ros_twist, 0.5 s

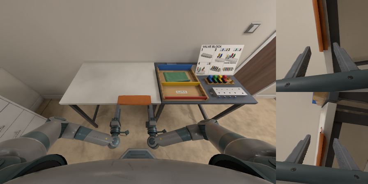R 497 -103 -5, 100 0 -4, -4 0 -100, 62. L 498 161 -6, 100 0 -4, -4 0 -100, 62. Base. Head 0 52. Camera 129 0 688, 61 0 -79, 0 -100 0

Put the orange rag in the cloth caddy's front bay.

right_twist: {linear: {x: 0.020, y: 0.003, z: -0.002}, angular: {x: 0.00, y: 0.00, z: 0.00}}
right_gripper: {position: 0.055}
left_twist: {linear: {x: 0.017, y: 0.000, z: 0.000}, angular: {x: 0.02, y: 0.00, z: 0.00}}
left_gripper: {position: 0.053}
cmd_vel: {linear: {x: 0.000, y: 0.000}, angular: {z: 0.000}}
head: {pan: 0.00, tilt: 0.00}
